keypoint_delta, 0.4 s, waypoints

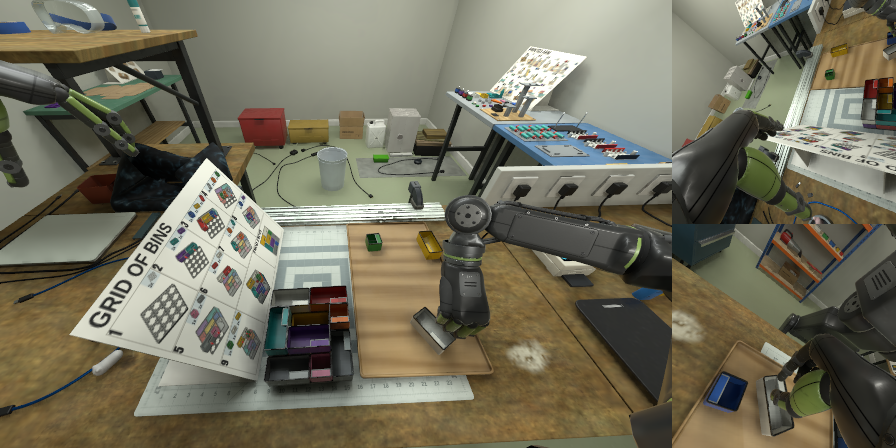R 235 451 185, 0 100 0, -3 0 -100, 4, tips 15 33 125, 16 60 126, 6 44 74, -10 40 66, -21 39 59. L -350 149 278, 0 100 0, -69 0 -72, 96, tips 15 12 123, 21 -106 124, 4 -106 125, -13 -107 122, -28 -104 102. Base. Camera 537, 0 69 72, 100 0 0

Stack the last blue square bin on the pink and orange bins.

R553510508503500496504500505t500500500i500500500m500500500r500500500l501500499 L500500500501500500501500500 B500500500
